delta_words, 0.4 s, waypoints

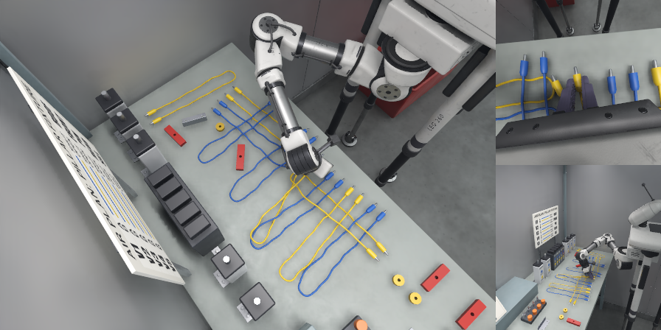R 186 936 408, 34 87 37, 74 0 -68, 13. Base. Camera 1846, -3 92 39, 100 3 0

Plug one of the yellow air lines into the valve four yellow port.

R left 22 up 80 near 15 cw 31 close 13 B500500500
